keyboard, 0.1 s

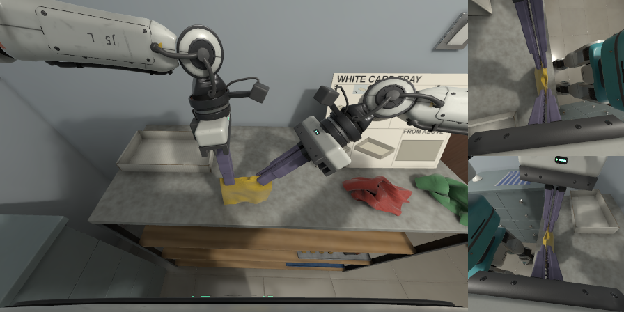R 70 323 216, -70 71 -12, 3 20 98, 3. L -11 327 217, 15 97 -19, -2 -19 -98, 5. Base. Head 0 49. Camera 1354, 0 75 66, 100 0 0

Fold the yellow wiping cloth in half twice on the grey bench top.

R> a1 r1 s14 k1 x3 L> s13 k1 x5
